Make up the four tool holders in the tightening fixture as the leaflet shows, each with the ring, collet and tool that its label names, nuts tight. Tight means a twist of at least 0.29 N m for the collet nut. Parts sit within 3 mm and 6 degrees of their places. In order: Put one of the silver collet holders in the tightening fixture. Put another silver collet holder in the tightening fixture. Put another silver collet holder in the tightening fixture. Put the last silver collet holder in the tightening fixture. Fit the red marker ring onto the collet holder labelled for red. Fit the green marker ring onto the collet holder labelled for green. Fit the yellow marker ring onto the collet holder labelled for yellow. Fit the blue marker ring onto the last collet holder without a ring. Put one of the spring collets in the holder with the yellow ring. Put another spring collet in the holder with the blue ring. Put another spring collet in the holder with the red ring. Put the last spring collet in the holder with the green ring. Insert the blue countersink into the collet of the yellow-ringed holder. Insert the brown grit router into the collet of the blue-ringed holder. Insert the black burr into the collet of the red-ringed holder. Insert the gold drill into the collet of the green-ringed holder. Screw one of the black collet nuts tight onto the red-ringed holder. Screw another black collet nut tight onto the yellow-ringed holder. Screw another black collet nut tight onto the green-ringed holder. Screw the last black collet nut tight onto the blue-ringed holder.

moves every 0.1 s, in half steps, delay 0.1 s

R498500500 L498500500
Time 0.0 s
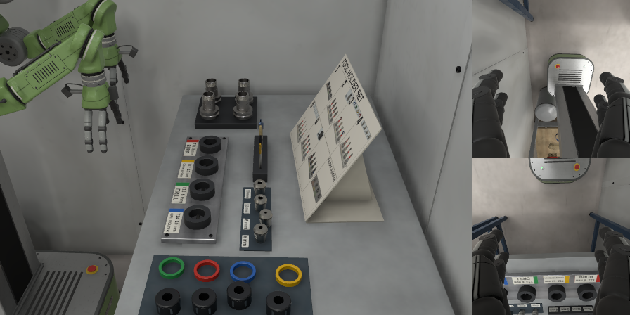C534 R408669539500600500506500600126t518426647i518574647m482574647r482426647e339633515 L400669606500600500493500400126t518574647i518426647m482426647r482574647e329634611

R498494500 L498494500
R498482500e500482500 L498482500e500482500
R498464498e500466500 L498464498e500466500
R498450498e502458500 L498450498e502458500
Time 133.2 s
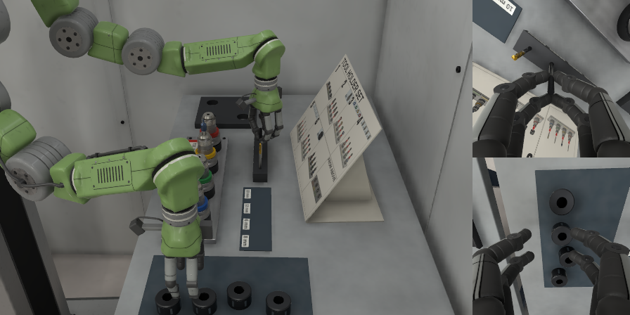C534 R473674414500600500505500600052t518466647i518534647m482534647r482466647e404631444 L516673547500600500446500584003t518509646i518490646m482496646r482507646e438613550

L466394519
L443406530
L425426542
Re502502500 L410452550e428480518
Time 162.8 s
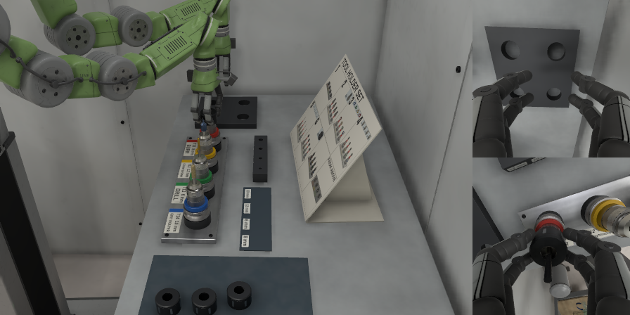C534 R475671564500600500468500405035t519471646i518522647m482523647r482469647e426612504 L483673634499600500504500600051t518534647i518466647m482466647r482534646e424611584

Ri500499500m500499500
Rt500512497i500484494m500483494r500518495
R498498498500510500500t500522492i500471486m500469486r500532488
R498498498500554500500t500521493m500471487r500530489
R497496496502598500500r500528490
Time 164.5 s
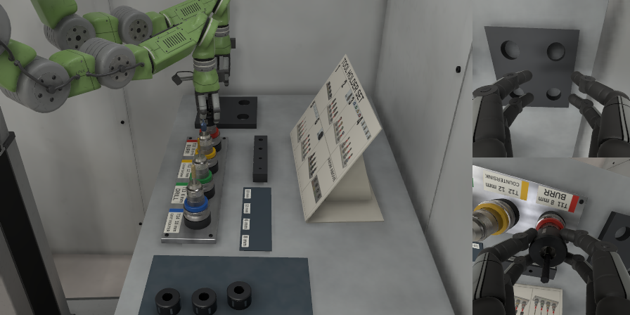C534 R475672565500600501489499599028t520475645i518519646m482519646r482473646e426605504 L483673634499600500504500600051t518534647i518466647m482466647r482534646e424611584

R497498490498622500500
R497498490498622500500e503490504
R495498491498622500500e503496504
R495498493498622500500e503496506
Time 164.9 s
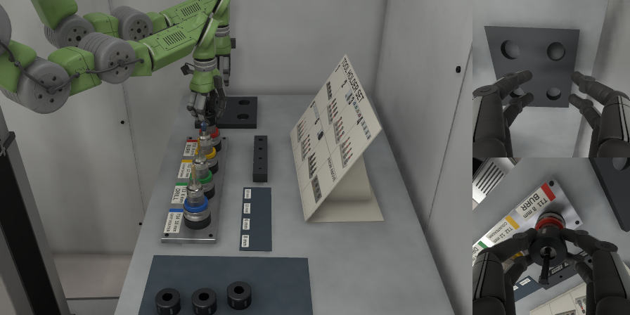C534 R476672565501600501578499562028t520475645i518519646m482519646r482473646e426602504 L483673634499600500504500600051t518534647i518466647m482466647r482534646e424611584

R493498493498622502500e505496507
R493498493498622502500e505492507
R493498493498622502500e503496506
R493498495498612500500t499518494i501473488m501473488r501528490e503494506
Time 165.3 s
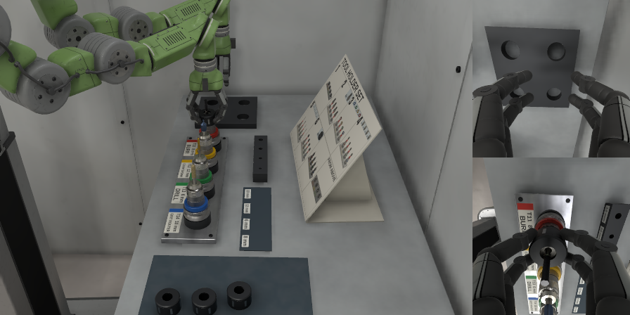C534 R476672564500600501599500489028t520475645i518519646m482519646r482473646e426602504 L483673634499600500504500600051t518534647i518466647m482466647r482534646e424611584

R493496495498576500500t500505498i500491497m500491497r500509498
R496496497498538502500t500499500i500501500m500501500r500499500
R496498497t500499500i500501500m500501500r500499500
R496498497500492500500t500499500i500501500m500501500r500499500
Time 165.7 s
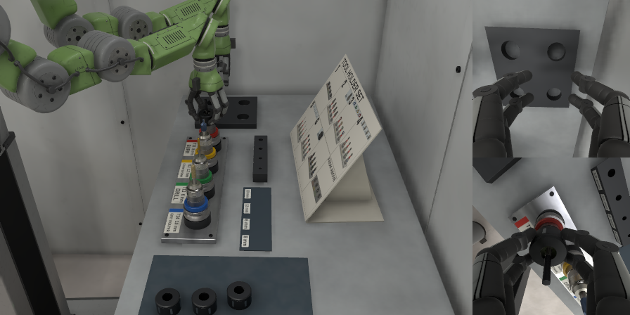C534 R476672564500600500583500445032t520473645i518521646m482522646r482471646e427601504 L483673634499600500504500600051t518534647i518466647m482466647r482534646e424611584

R496498497500446500500t500498500i500501500m500501500r500498500
R496498497500402500500t499496500i500503500m500503500r500496500
R496498497500380500500r500498500
R496500497500378500500i500499499r500500499
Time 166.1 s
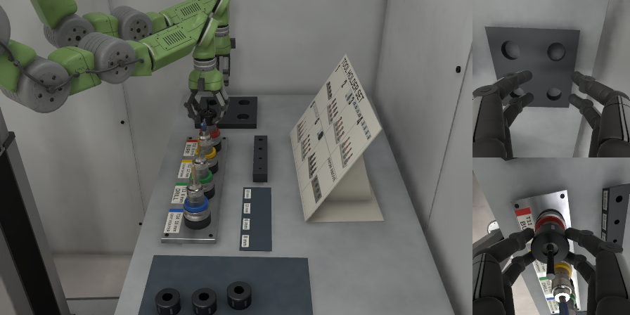C534 R475672564500600500600500500043t520469646i518528647m482524647r482468646e426602504 L483673634499600500504500600051t518534647i518466647m482466647r482534646e424611584

R496498499500378500500t500501500i500496499r500502500
R496498497500378500500t500503500i500495499r500501500
R496498497500378500500i500494498
R496500497500378500500i500493498m500499499
